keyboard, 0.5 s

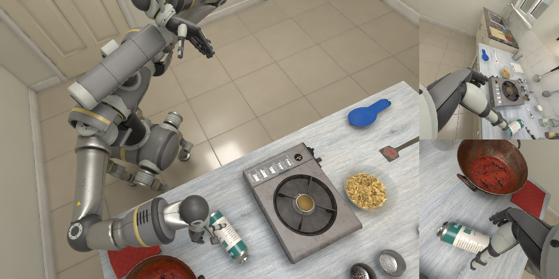R -85 809 83, 53 85 7, -77 51 -39, 81, tips 13 -10 103, 18 89 104, 3 89 105, -11 90 102, -24 88 86. L -92 481 521, 23 46 -86, -81 -40 -43, 81, tips 13 10 103, 18 -89 104, 3 -89 105, -11 -90 102, -24 -88 86. Camera 957, -10 88 46, 99 11 0

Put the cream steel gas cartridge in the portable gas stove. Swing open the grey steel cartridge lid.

R> d39 r7 w30 k7 q7 j10
